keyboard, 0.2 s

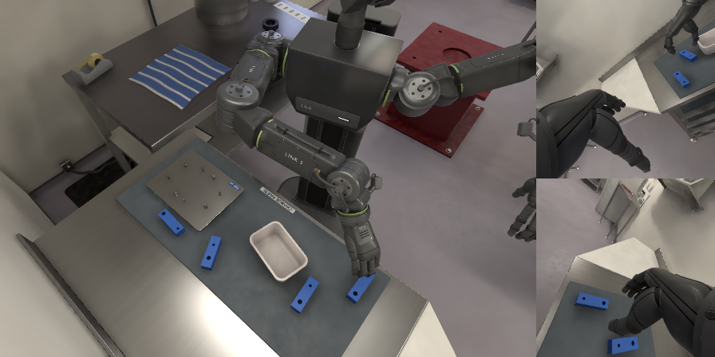R 202 679 267, -1 100 2, 41 2 -91, 49, tips 12 9 105, 18 71 106, 3 71 105, -10 71 102, -23 72 92. L 502 570 314, 0 100 0, 43 0 90, 81, tips 13 10 103, 18 -89 104, 3 -90 105, -11 -90 102, -24 -88 86. Base. Camera 844, 0 82 57, 100 0 0

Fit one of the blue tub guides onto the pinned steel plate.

R> d16 f42 s12 q10
